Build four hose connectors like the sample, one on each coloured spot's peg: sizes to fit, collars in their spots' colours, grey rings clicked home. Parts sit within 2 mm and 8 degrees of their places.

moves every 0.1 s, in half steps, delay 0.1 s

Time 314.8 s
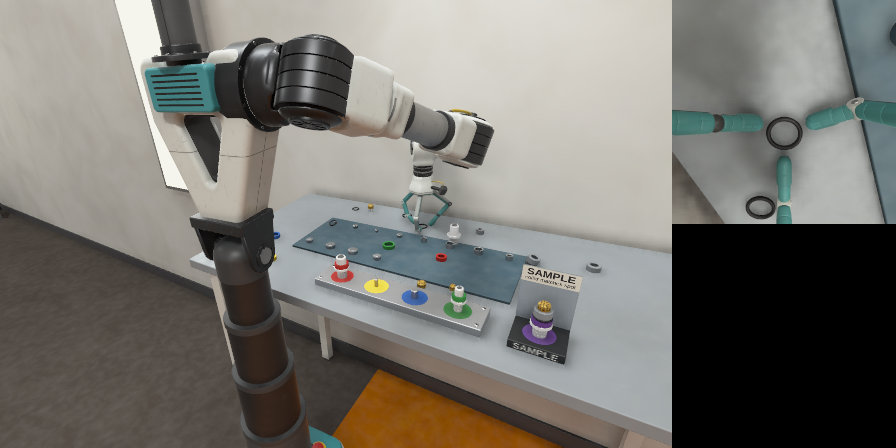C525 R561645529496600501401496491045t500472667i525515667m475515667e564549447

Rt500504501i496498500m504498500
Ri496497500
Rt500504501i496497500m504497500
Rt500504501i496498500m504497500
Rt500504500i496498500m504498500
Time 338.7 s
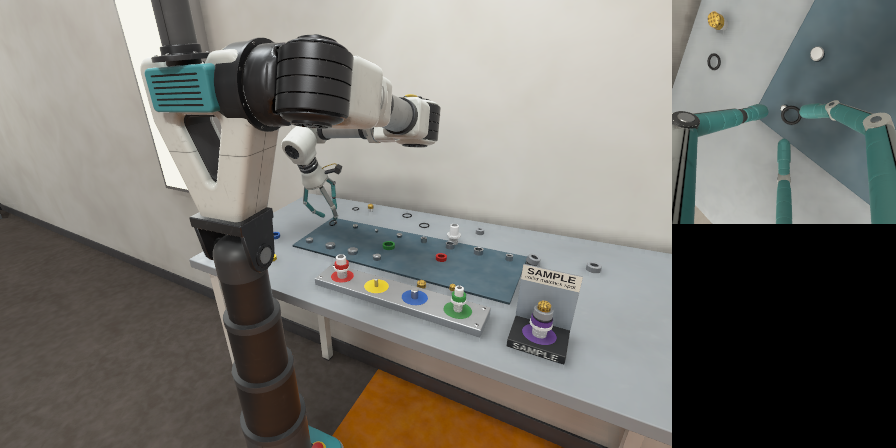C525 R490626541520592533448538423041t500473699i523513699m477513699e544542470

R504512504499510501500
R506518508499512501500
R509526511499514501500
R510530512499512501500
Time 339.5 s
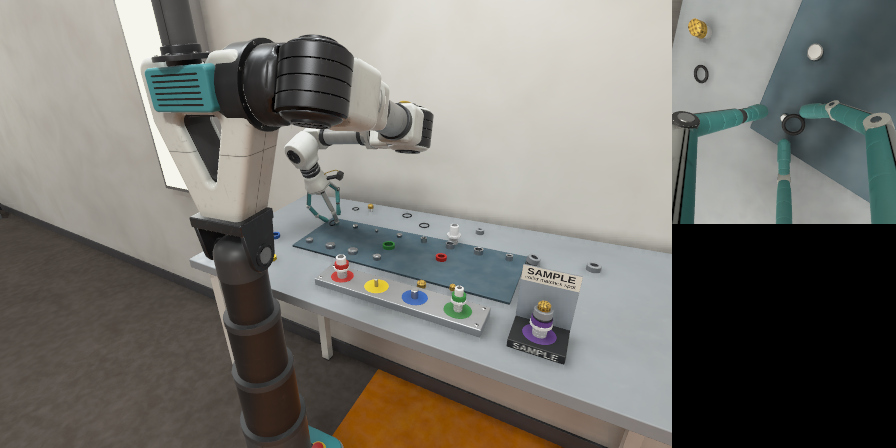C525 R492633543522593528439536429041t500473699i523513699m477513699e541546471

R501508499
hold
hold
hold
hold
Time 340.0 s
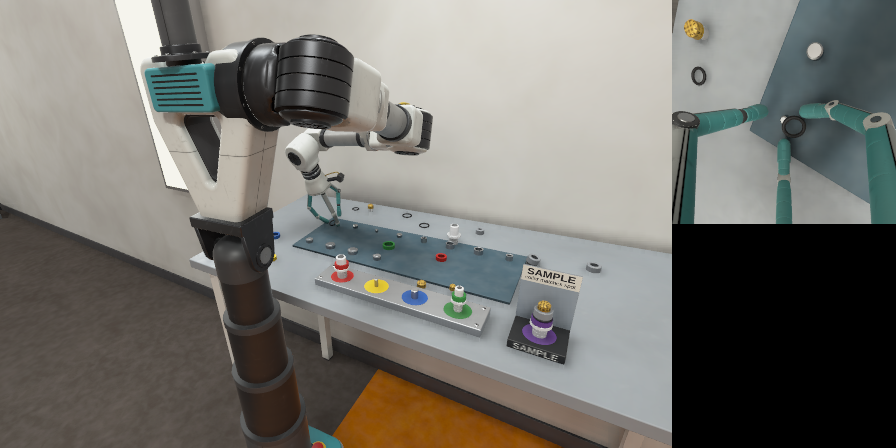C525 R492634544522593529438536430040t500473699i523513699m477513699e540547471

R501504496t500502500i498499500m502499500
R501506496t500506498i493496498m507496498
Rt500511497i487493496m513493496
Rt500499501i501501501m499501501
R501500499500500500500t500495502i504504502
Rt500496502i503504502
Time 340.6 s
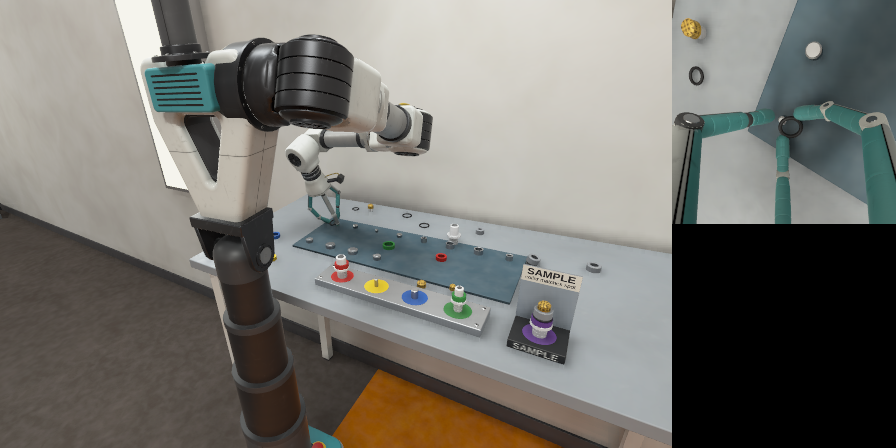C525 R492635544522593529438536430027t500481698i518508698m481509698e540547471

Rt500505499i496499500m504499500
Rt500511497i489495497m511495497
Rt500514496i483492495m517492495
Rt500496501i501503501m499502501
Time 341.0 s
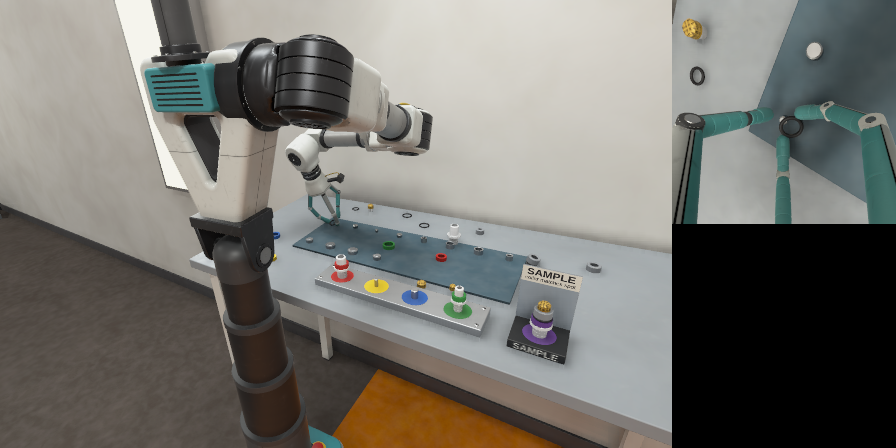C525 R492635544522593528438536430026t500482698i518509699m482509699e540547471

Rt500491503m499505502
Rt500490503i501506502m499506502
Rt500497501i500506501m499505501
Ri500505501m499505501
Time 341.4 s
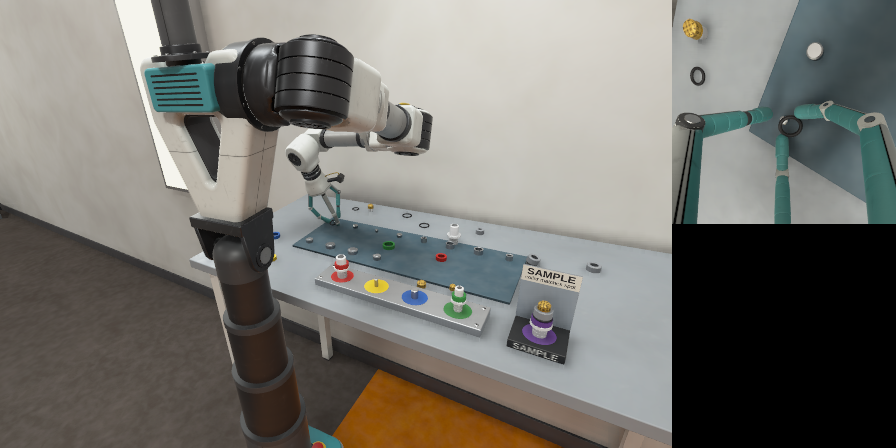C525 R492635544522593529438536430030t500478700i519509699m481509699e540547471

Rt500501500i500505501
Ri500505501m500505501
Ri500505501
hold
Ri500505501
R500500494m500505500e493494505
R500494494i500505501
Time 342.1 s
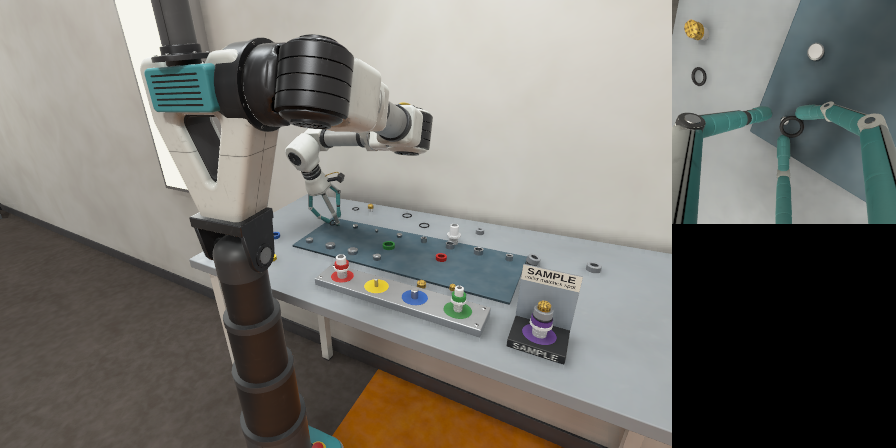C525 R492634544522593529438536430031t500478700i519510700m481511700e540547471

R500490494
R500486497
R500484497m501500500
R501484499i499498499m501498500
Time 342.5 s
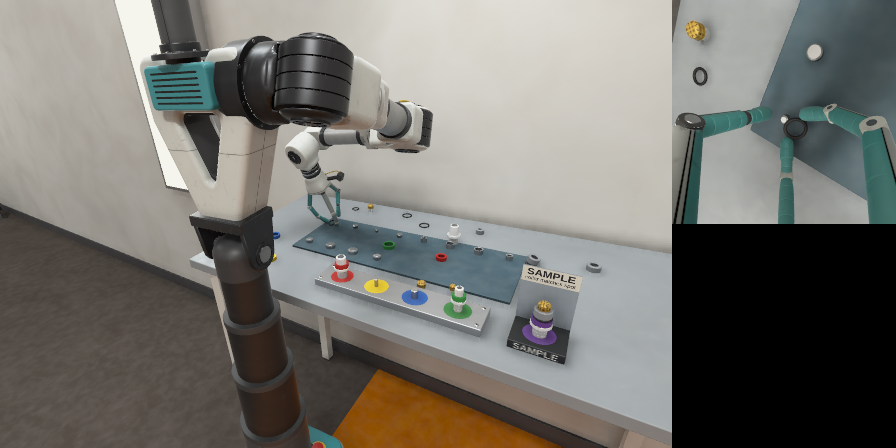C525 R492633544522593528438536430035t500478700i520515701m480515700e540546471

R500488497i499497499m501496500
Ri499496499
Rm501497499
Ri499498499
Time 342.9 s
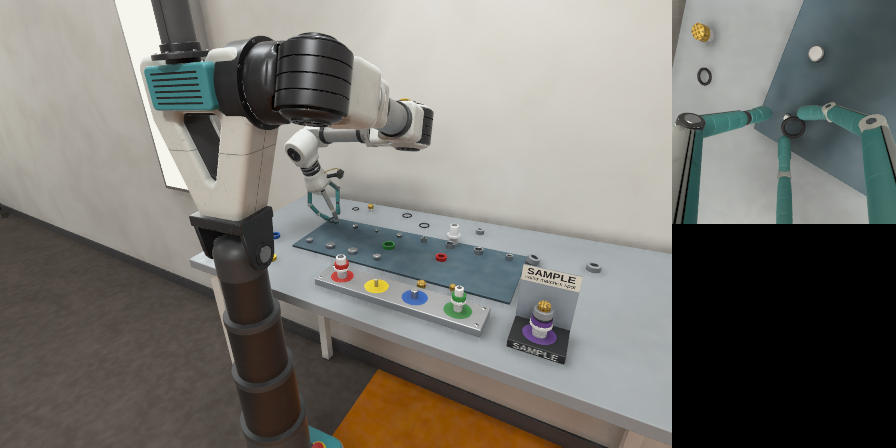C525 R492631544522593528438536430032t500478700i520512700m481512700e541545471

hold
hold
Ri499499500
R503496497
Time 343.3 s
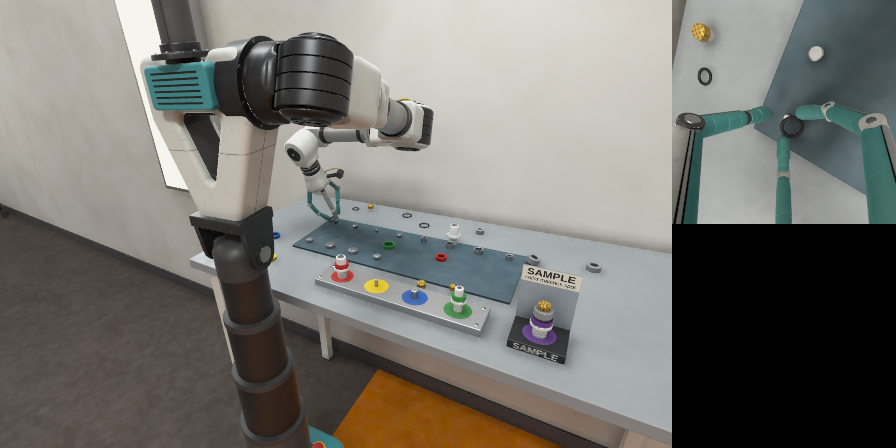C525 R492631544522593528438536430031t500478700i519510699m481510699e541545471

R501488496i499500500m501500500
R502474491
R504456487499500501500
R510440477496500504500
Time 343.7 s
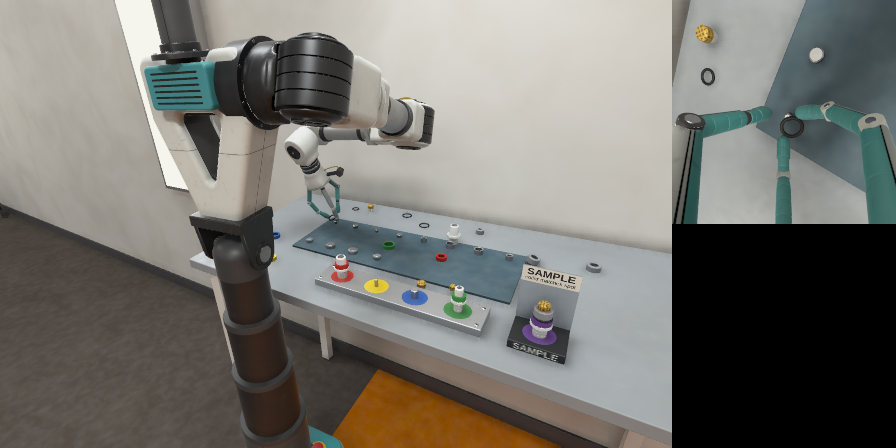C525 R492629543521593529438536430031t500478700i519510699m480511699e541544471

R520430461495500506500i498500500m502500500
R531432439493500507500i498501500
R547448416492500506500
R558468398490500507500
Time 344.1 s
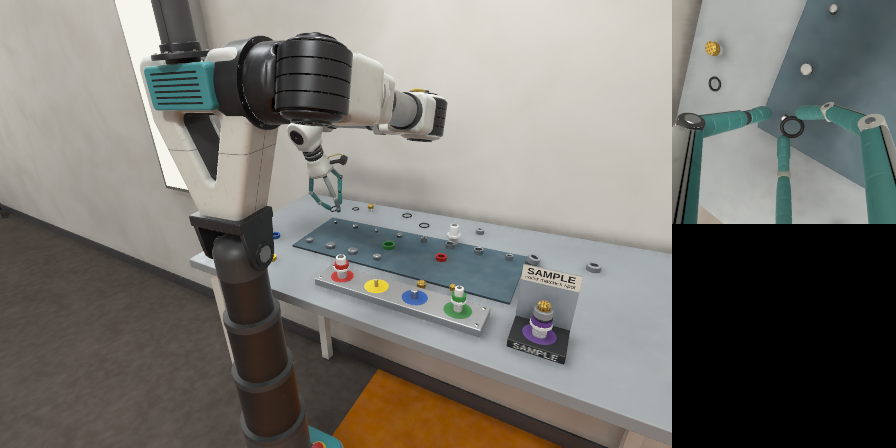C525 R495618537518595526437532429031t500478700i519511700m481511700e547539469

R566482390490500507500m502500500
R568490388490500507500
R568494388489500509500
R566494390489500509500
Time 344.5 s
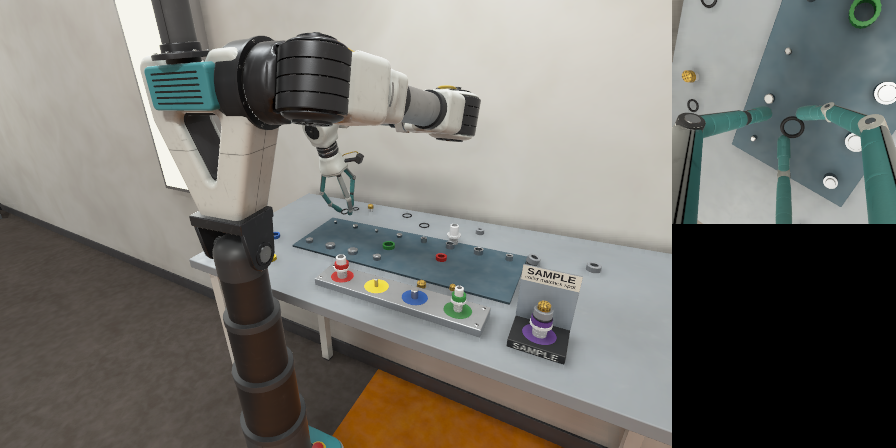C525 R505615520514597522436526428031t500478700i519511700m481511700e561538457

R566496390489500509500e571486408
R565496388489500509500
R565496388488502510500i499499500
R565494388488502510500
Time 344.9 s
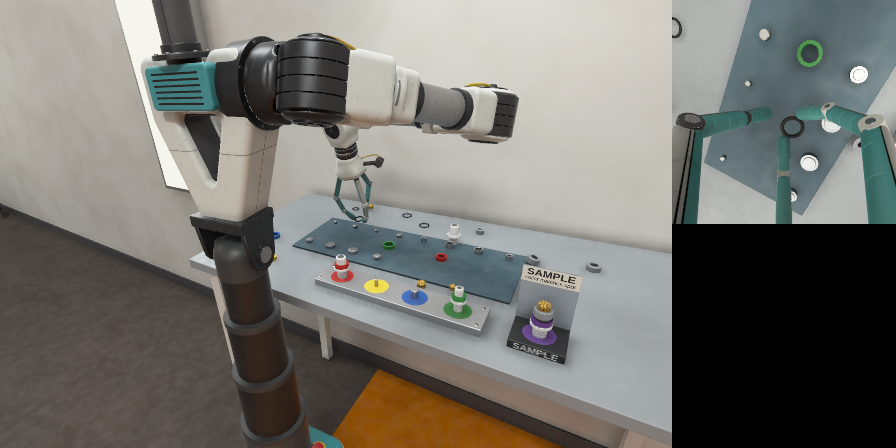C525 R515615502509598516435519426031t500478700i519511700m481511700e573536441

R568494388488500510500m502500499
R568494388489500512500i498500499m502500499
R566494390491500510500
R565496388489500509500
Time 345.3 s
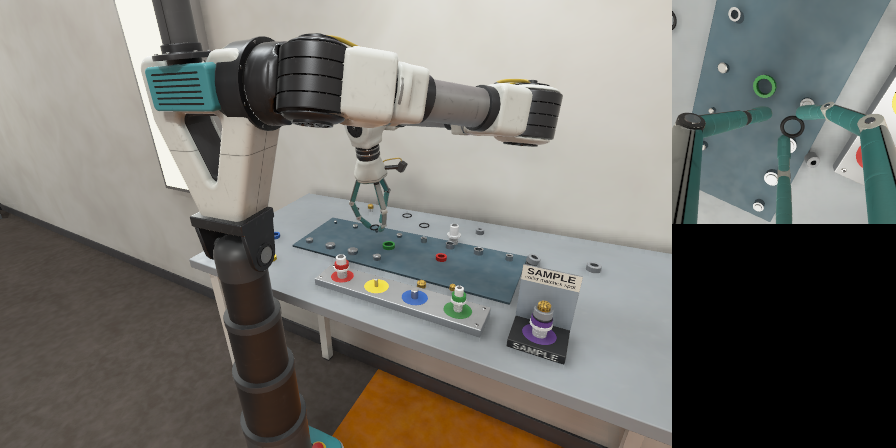C525 R525614484503599510434510426031t500478700i519511700m481511699e583533422

R565496388489500509500e527466367
R566496387489500509500e520460363
R568496388491500510500
R568496388492500509500
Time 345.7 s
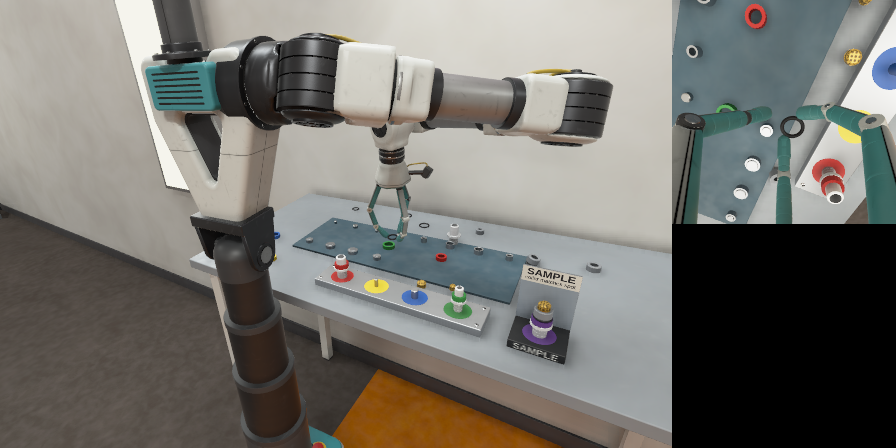C525 R535613466499600505434503425031t500478700i519511699m481511699e588528400

R566496387490500507500
R565496388492500506500
R565496388492500506500
R566498387
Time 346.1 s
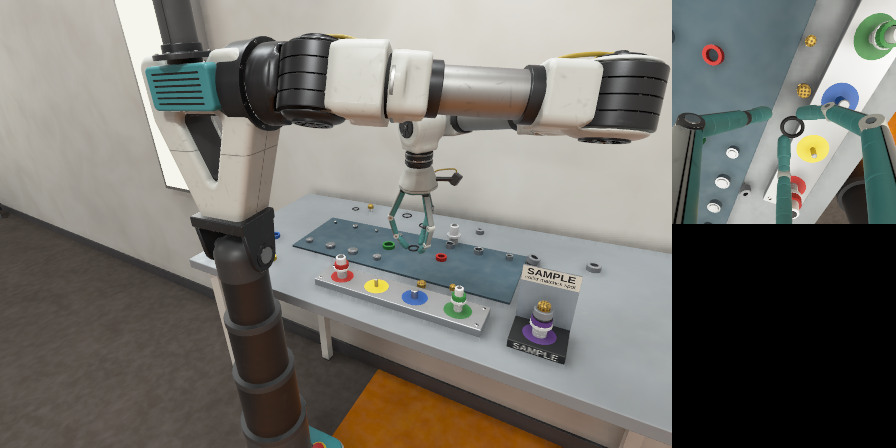C525 R545612448494600501434497425031t500478700i519511699m481511699e587522376

R565500385i498500500
R562500388499500501500
R559504394
R554508406
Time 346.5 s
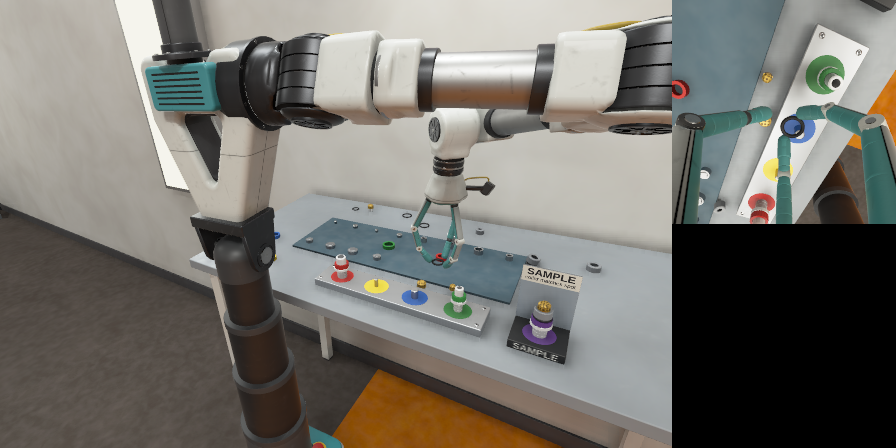C525 R555612430492600499434494425031t500478700i519511700m481511699e580513354

R545514422
R532520442
R518522465
R509522484i497499499
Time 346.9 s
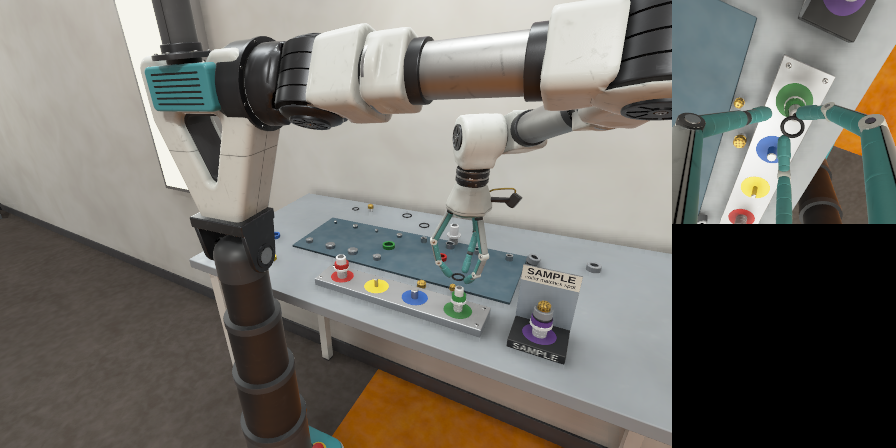C525 R562614418492600499434494425031t500478700i519511700m481511699e573506340

Rm501500500
hold
hold
Rm502500500
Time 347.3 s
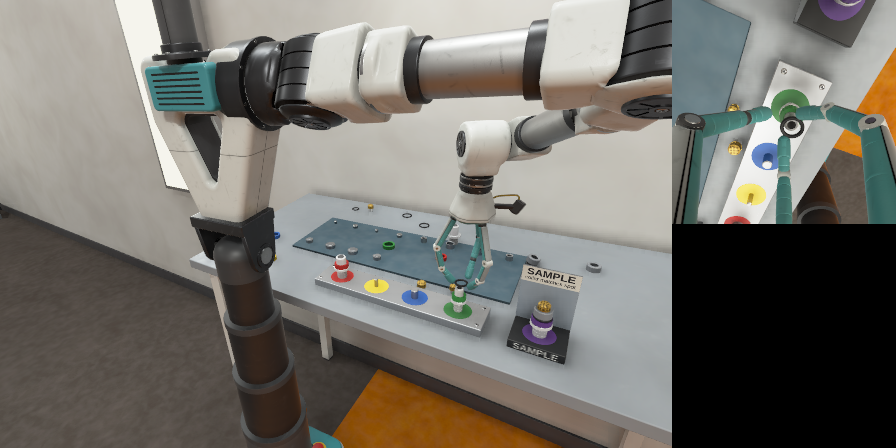C525 R563616417492600499434494425031t500478700i519511699m481511700e572505340

Ri498500500
hold
hold
hold
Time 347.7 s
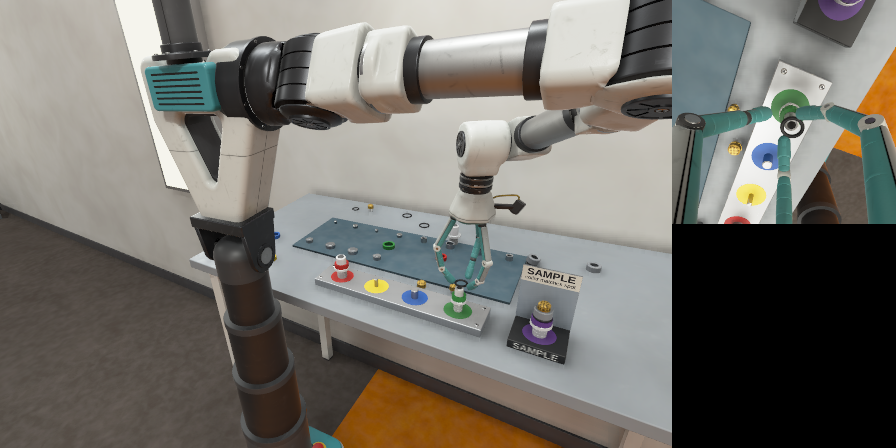C525 R563617417492600498434494425031t500478700i519511700m481511700e572505340

R497502500
hold
Rm503499499
hold
hold
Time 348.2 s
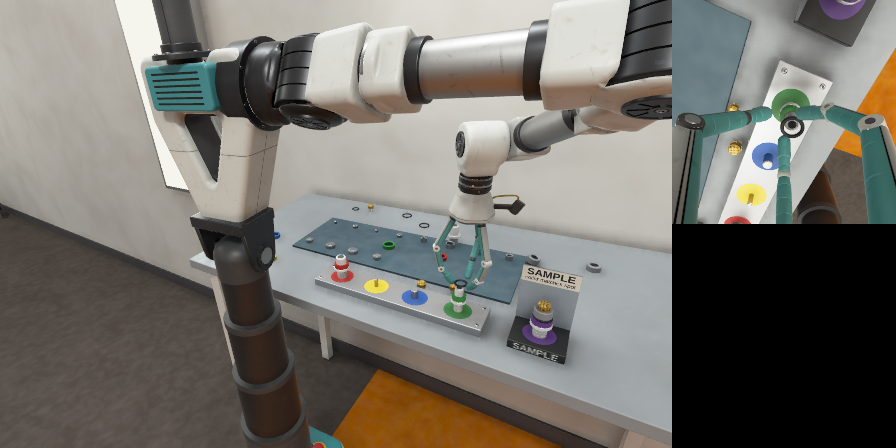C525 R563617417492600499434494425031t500478700i519511700m481511700e572505340

hold
R497502500
R496504499
R496508499
R497510500
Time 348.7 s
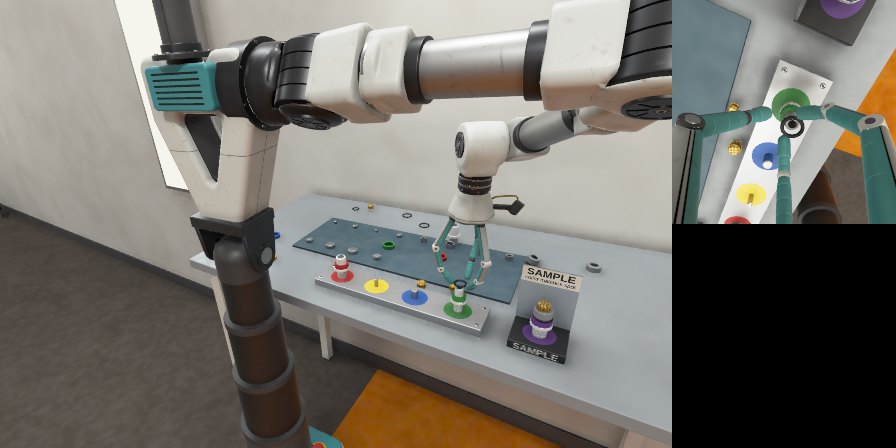C525 R563617417492600499434494425031t500478700i519511700m481511700e573506340

R499512499
R499512499
R499514499
R499516499
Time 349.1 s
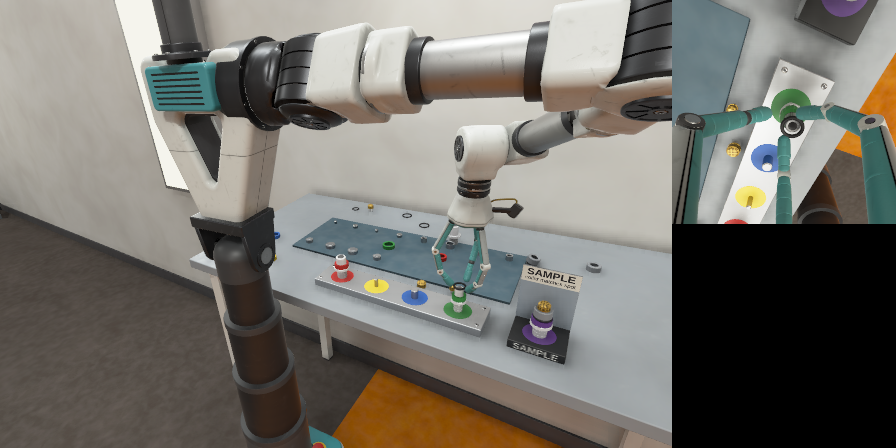C525 R563619417492600498434494425031t500478700i519511700m481511700e573506341

R499516499i498499499
R499514499
R500510497
R501508499
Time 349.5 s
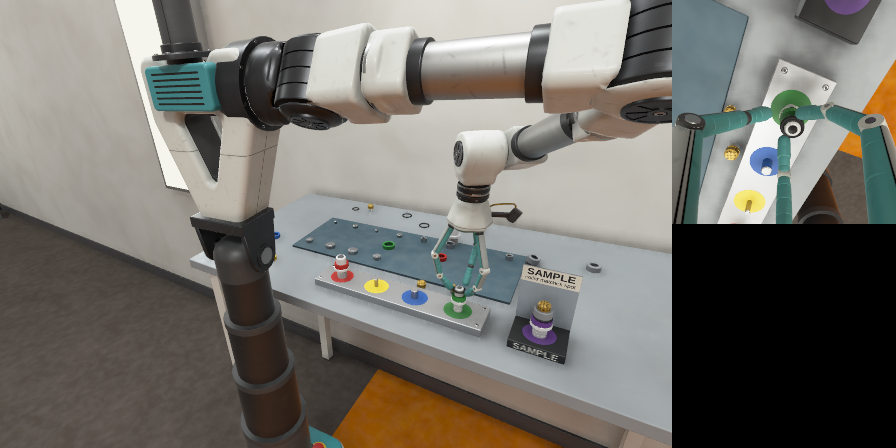C525 R562621417492600498434494425031t500478700i519510699m481511699e574507342

hold
Ri498500500
hold
hold
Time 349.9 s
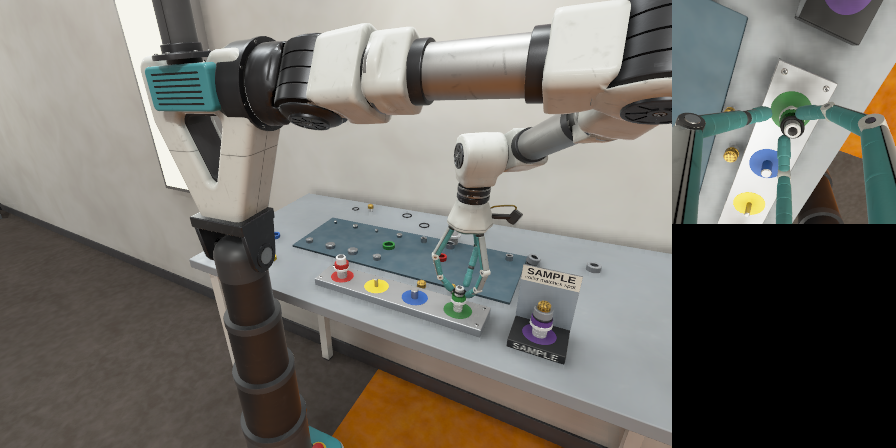C525 R563622417492600498434494425031t500478700i519511699m481511699e574507342

Rt500499500i499501500m501500500
Rt500494500i503503500m496502500
Ri504504500m495503500
Ri504503500
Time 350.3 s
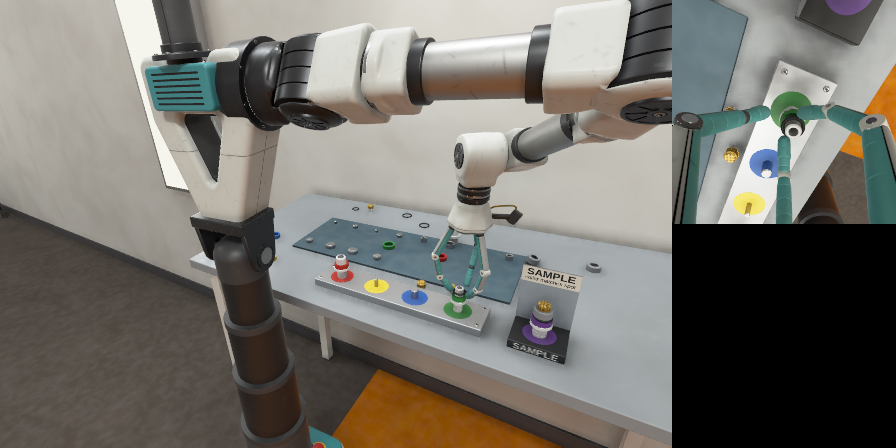C525 R563622417492600498434494425034t500476700i520512700m480511700e574507342

Ri502501500
Ri501499500
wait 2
R499492499t500502500i498499500m501499500
R497482500t500506498i493496498m507496498
R499464501t500502500i498499500m502499500e491498486
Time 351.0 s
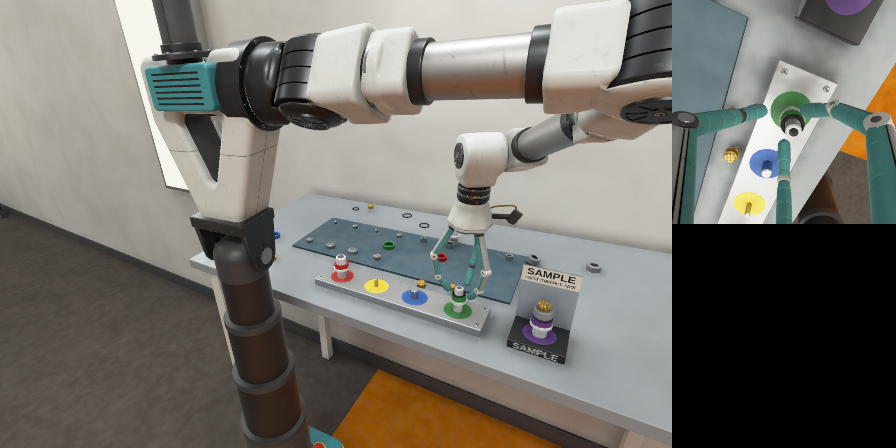C525 R563622417492600498434494425042t500473700i524513700m476514700e574507342

R503452508e491500486
R516452533
R529462557
R545476584
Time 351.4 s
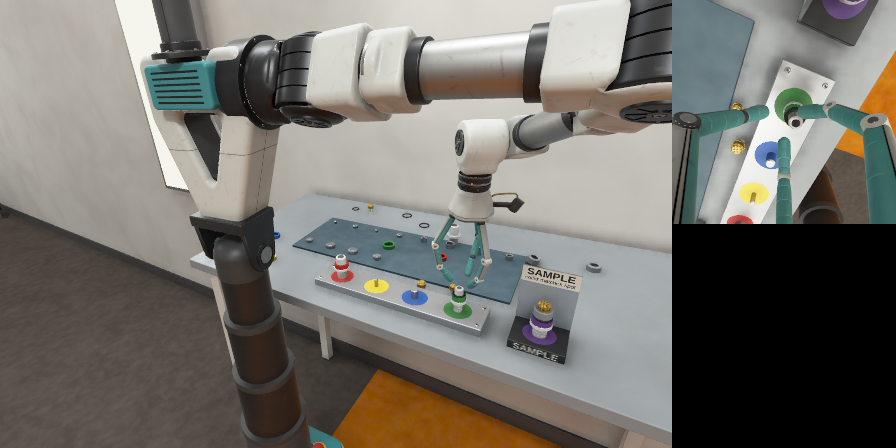C525 R563615419493600499434494425037t500475700i521512700m479512699e573507341

R555486597499500499500
R558494605
R558500608
R555502608
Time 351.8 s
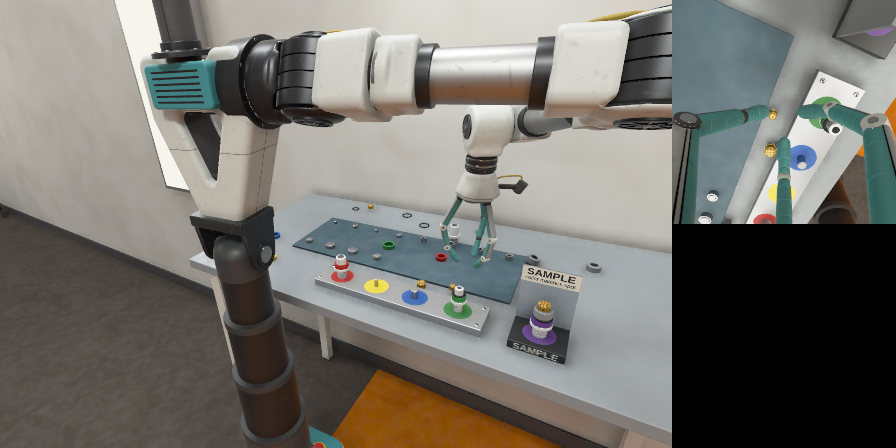C525 R572612433493600498434494425037t500475700i521512700m479512699e580512352

R555502608
R555500605
R555496605501500496500
R557496607
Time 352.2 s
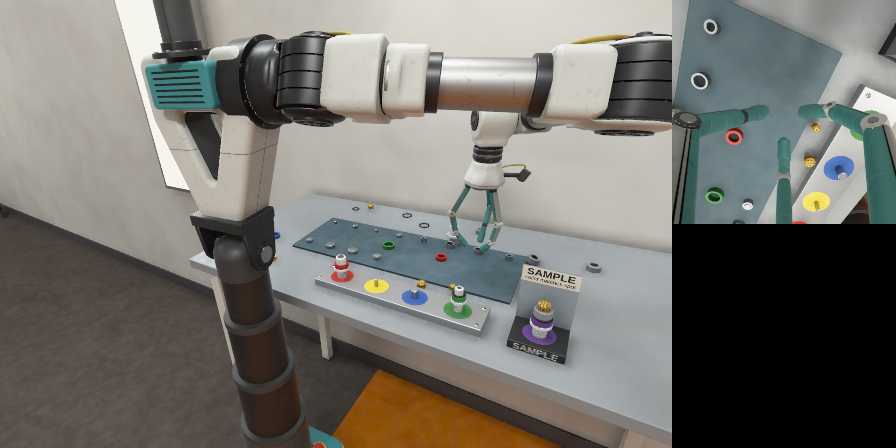C525 R581612450492600498434493425037t500475700i521512700m479512699e585517368

R560496606
R560500606
R560502606
R557504607
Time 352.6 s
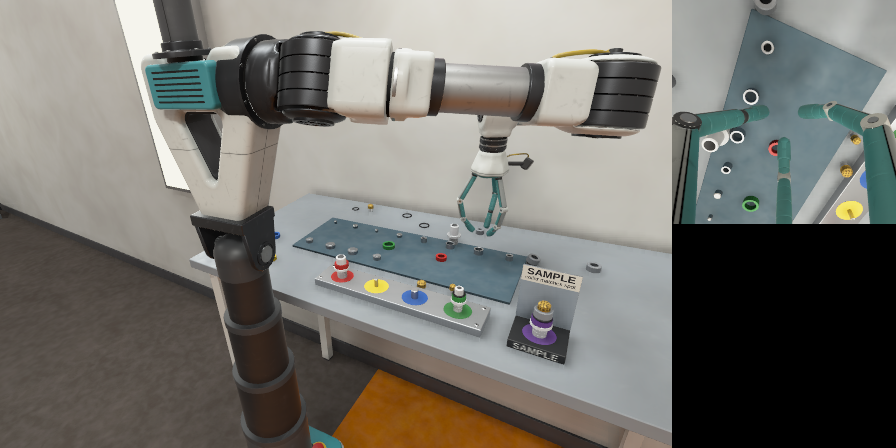C525 R591612468493600498434494425037t500475700i521512700m479512699e588522383

R553506608
R544512609e492514615
R537518610501500496500
R529524613
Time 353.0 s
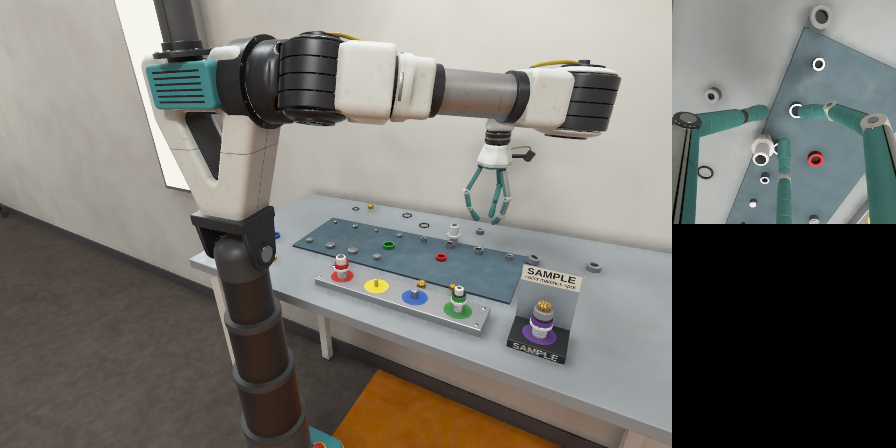C525 R600613485493600498434494425037t500475700i521512700m479512699e588525401

R523526614
R516534607
R512538596500498497500
R508546568
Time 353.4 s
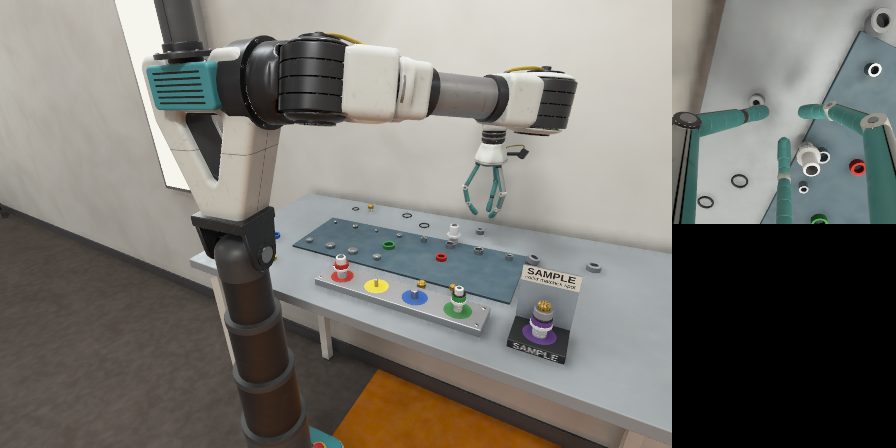C525 R604617501494600497434494425037t500475700i521512700m479512699e584528421

R504550539
R502546515
R501534501
R501520499
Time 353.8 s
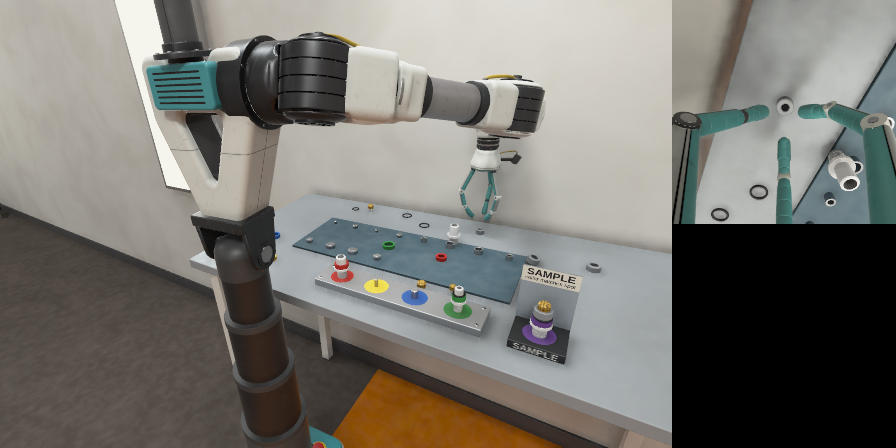C525 R605625513495600497434494425037t500475700i521512700m479512699e579532432

hold
hold
hold
hold
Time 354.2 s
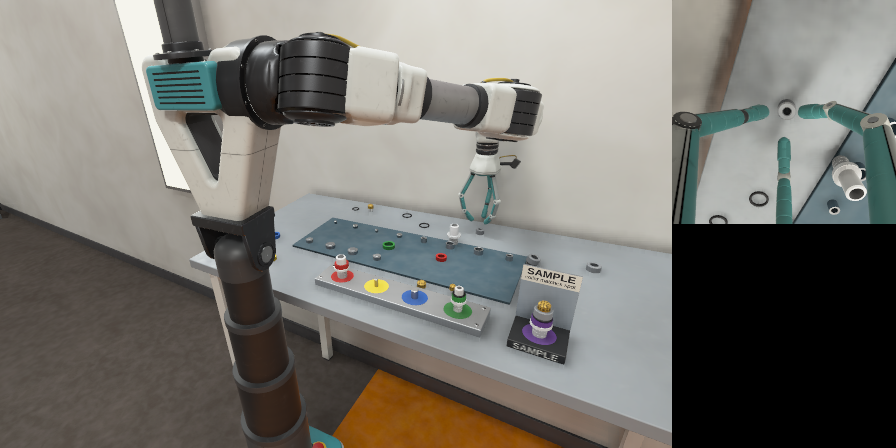C525 R606627513495600497434495425037t500475700i521512700m479512699e579533433

hold
hold
R501500493
hold
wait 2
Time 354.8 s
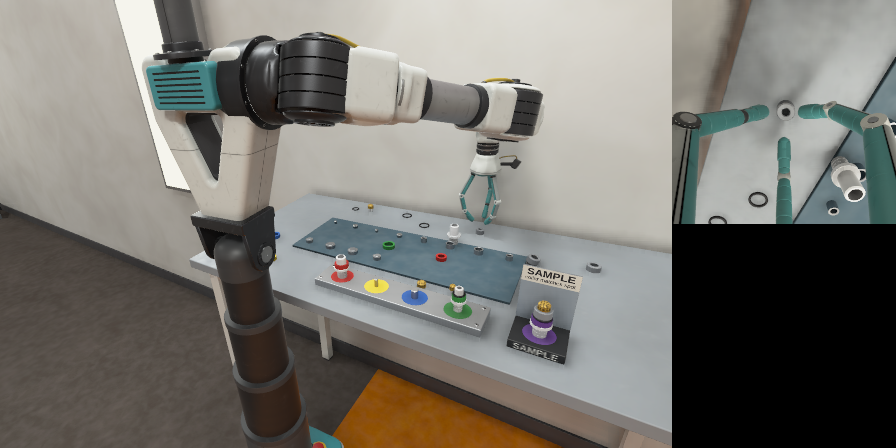C525 R606627513495600497434495425037t500475700i521512700m479512699e579533432

hold
R500504497t500501500
R500508497
R501516496
R500524494
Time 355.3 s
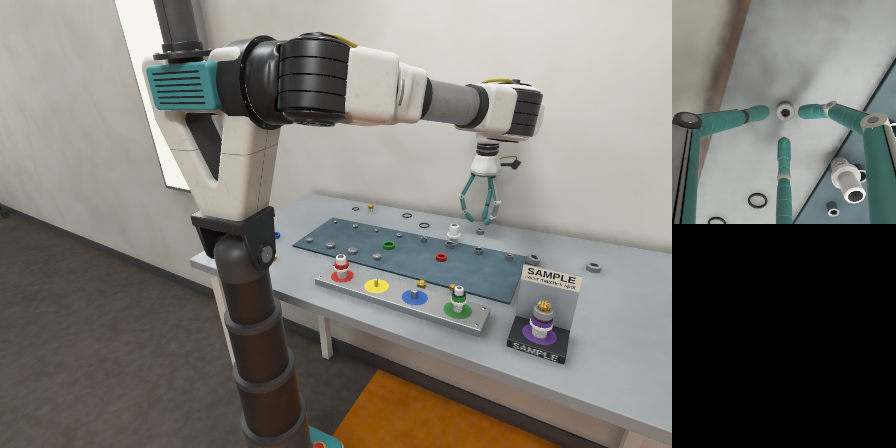C525 R606628513495600497434495425037t500475700i521512700m479512699e579533432

R500532494
R498536496
R500534497
R500530497
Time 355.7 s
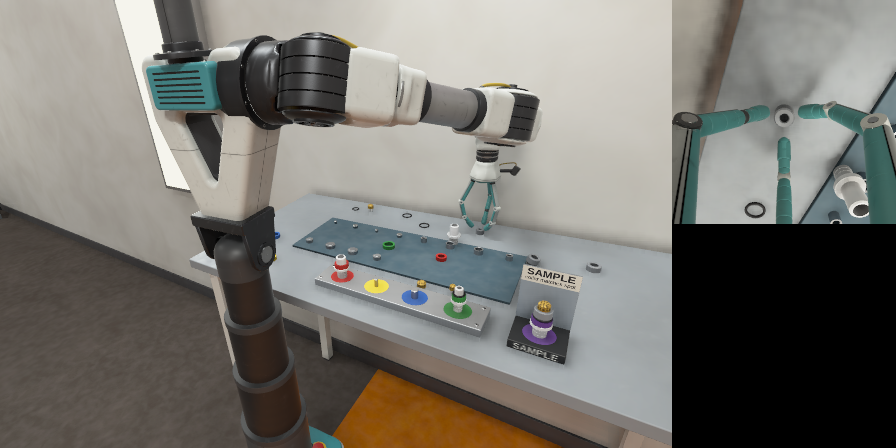C525 R606633512495600497434495425037t500476700i521512700m479512699e578535433

R500522497
R499516499
hold
hold
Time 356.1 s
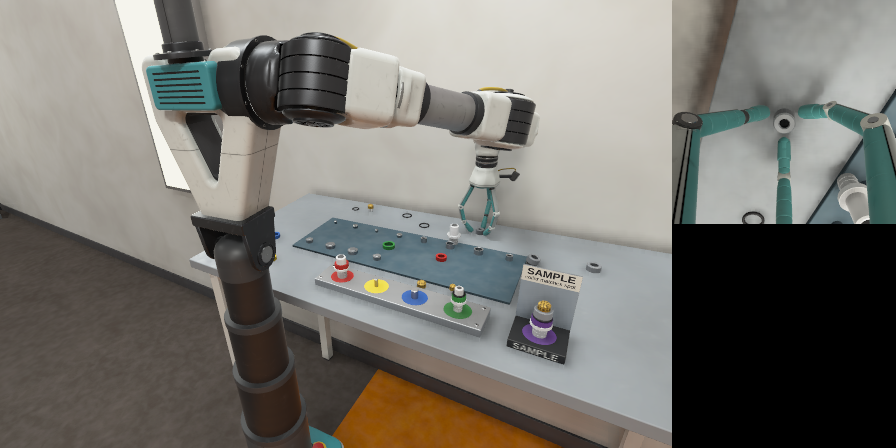C525 R606636512495600497434495425037t500476700i521512700m479512699e577537434

hold
Rt500504500i497499500m502499500
Rt500506500i495497500m507496500
Rt500506500m504497500
Rt500506500i495497500m504497500
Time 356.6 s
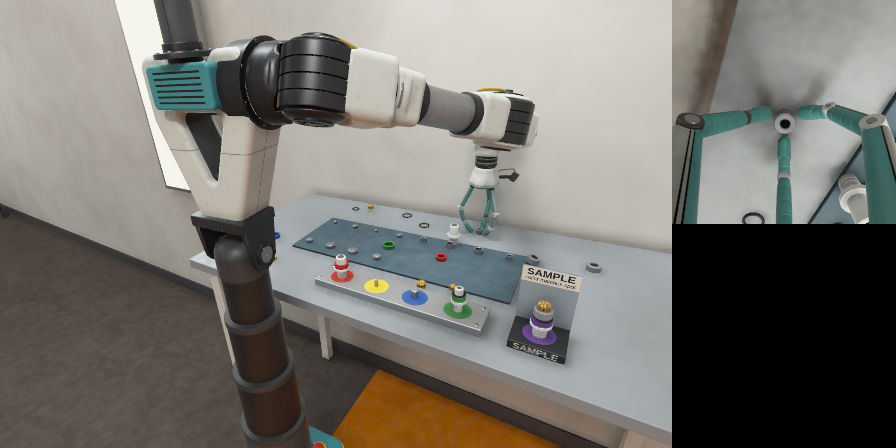C525 R606637512495600497434495425030t500479700i519511700m481511699e577538434

Rt500502499i498499499
Rt500510496i487493495m513493495
Rt500518493i477487490m524487490
Rt500521492i474485489m527485488
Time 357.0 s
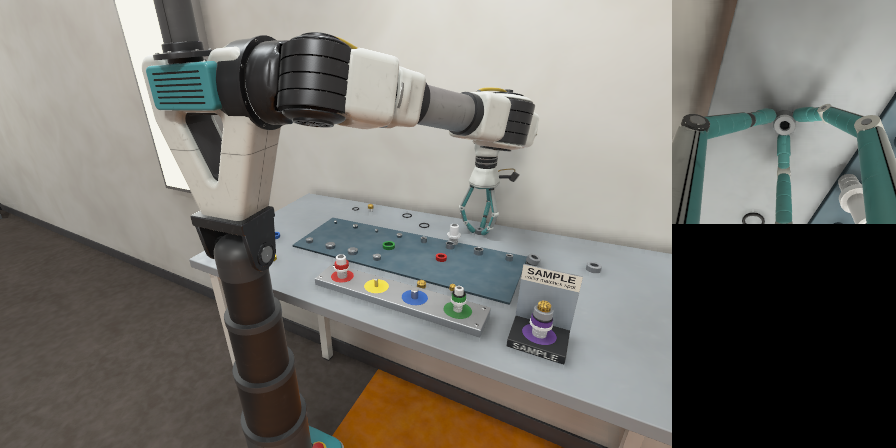C525 R606637512495600497434495425021t500484699i515509699m485509699e577538434

Rt500521492i473484488m528483487
Rm529483487
Ri473484488
Ri472484487m529482486
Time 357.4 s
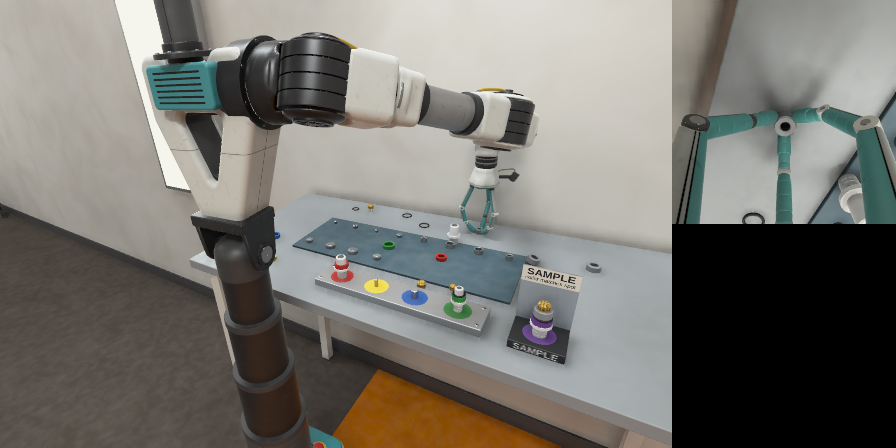C525 R606637512495600497434495425019t500486698i514508699m485509699e577538434

hold
hold
R501490496
R500480494
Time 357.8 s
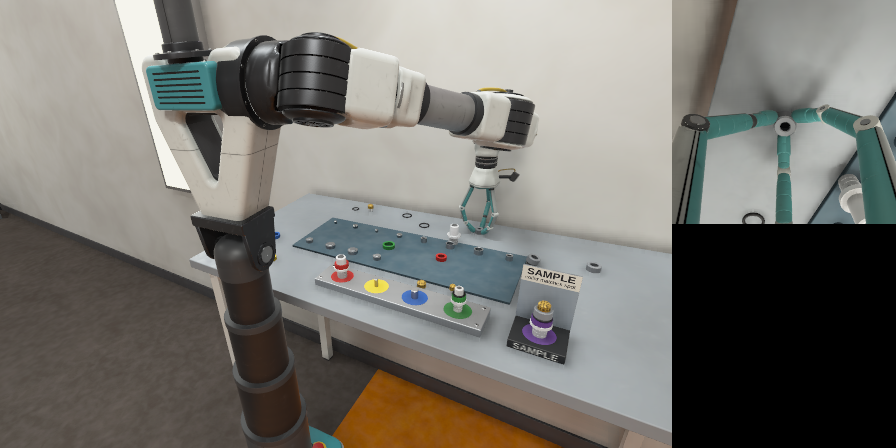C525 R606637512495600497434495425019t500486698i514508698m485508699e577538434

R498460496
R497444494
R494424486
R490412472
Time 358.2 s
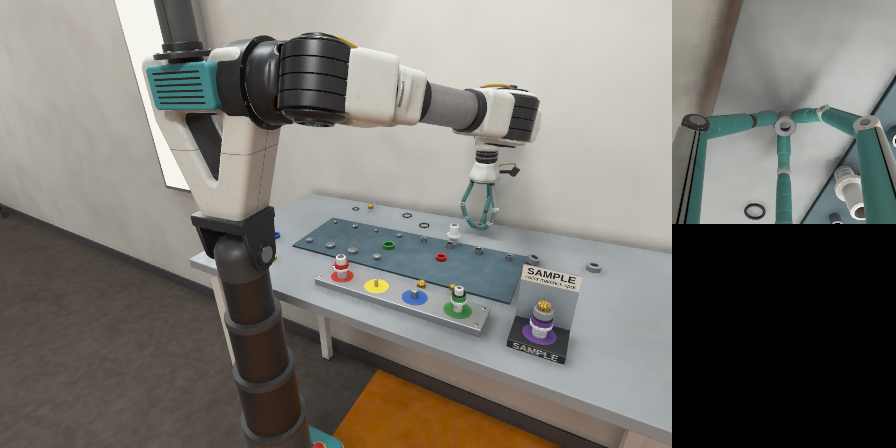C525 R605631512496600497434495425019t500486698i514508698m485508699e578535432

R479418446
R468436419
R458460398497500503500
R453478389
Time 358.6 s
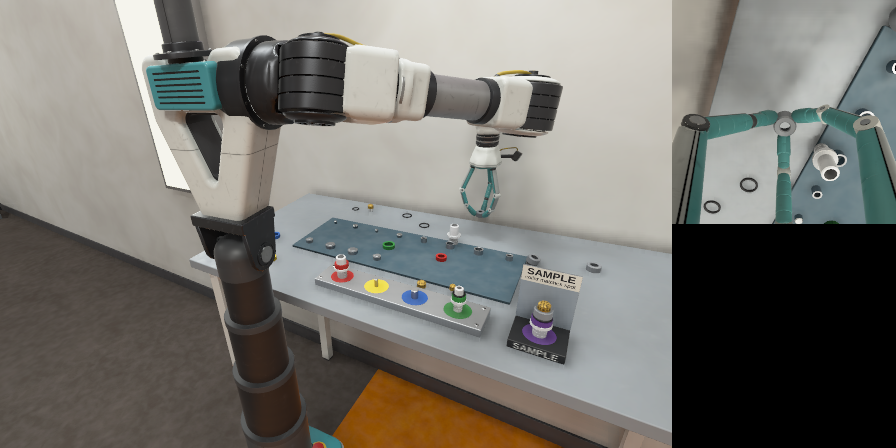C525 R603619506496600498434496425019t500486698i514508698m485508699e584529422

R450488383t500520493i472485487m530483485
R450492380499500504500
R450490380499500504500
R448490382497500506500
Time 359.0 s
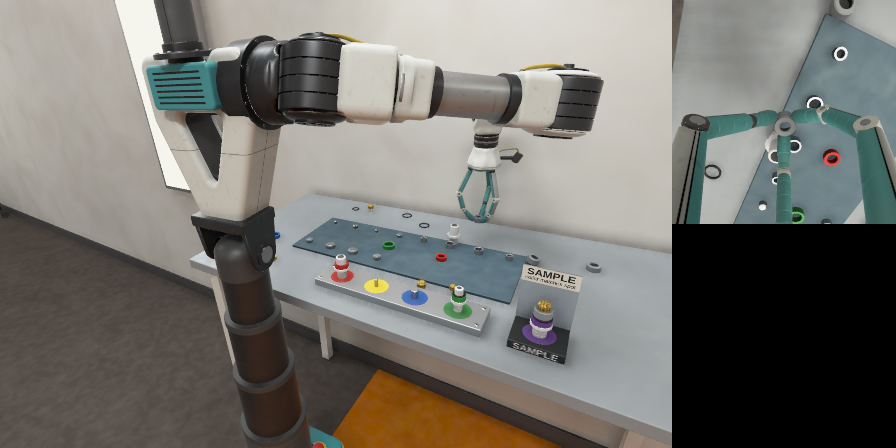C525 R595616488495600497434495425019t500486698i514508698m485508699e588526404

R448490382
R448490382
R447490380497500503500
R446492382497500503500
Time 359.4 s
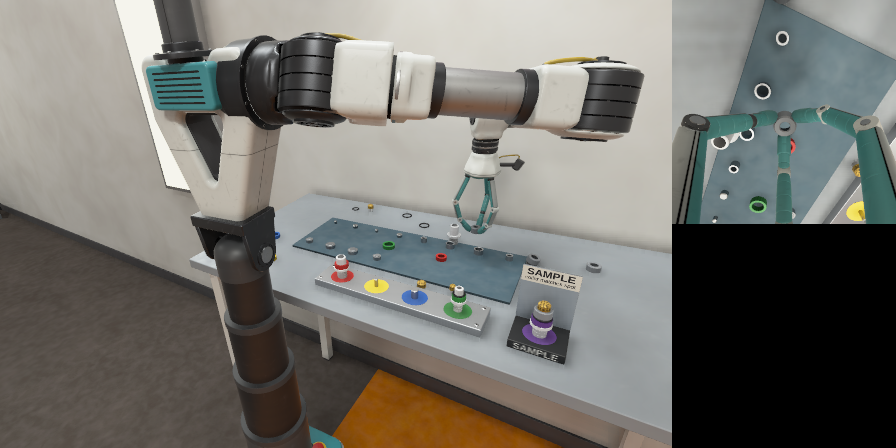C525 R587614469494600497434493425019t500486698i514508698m485508699e588523386

R446492382
R448492382496500504500
R448492379
R447492380
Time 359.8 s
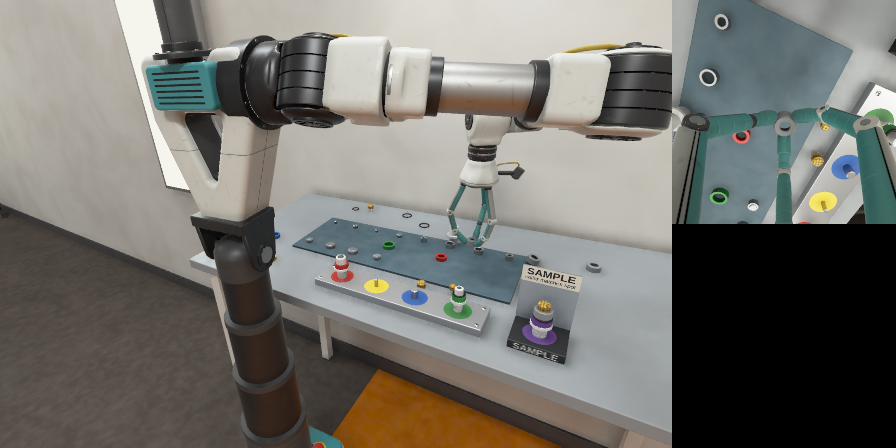C525 R578613450493600496434492425019t500486698i514508698m485508699e586519369

R446494382
R446496385
R449502393e458462410
R452506402500500503500e456468418
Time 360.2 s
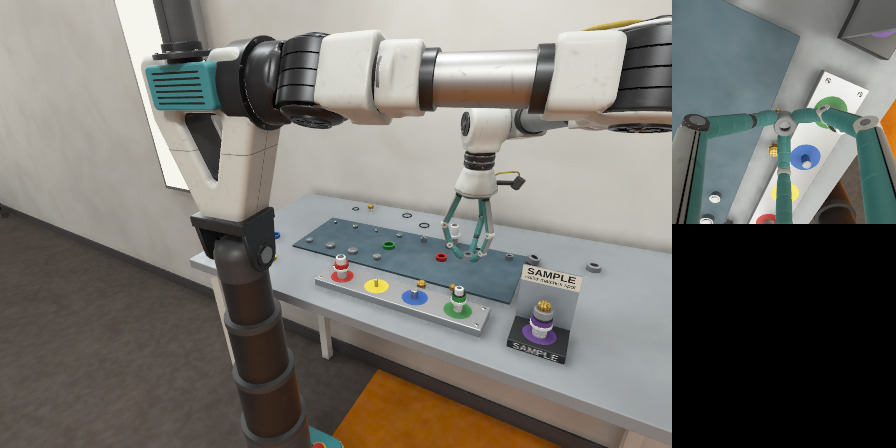C525 R570612431492600495434491425019t500486698i514508698m485508699e580512353

R461514418
R471520438
R480524460499500501500
R488522478
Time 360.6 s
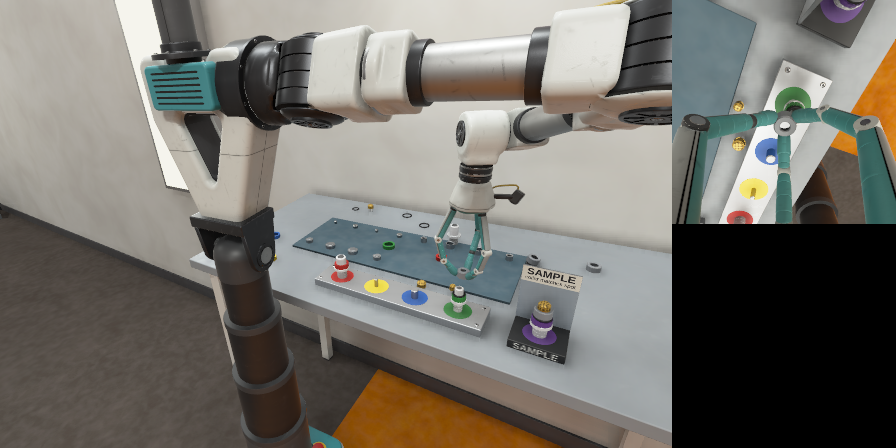C525 R563613418491600495435491425019t500486698i514508698m485508699e573507341

R494516492t500519493m530482485
hold
hold
hold
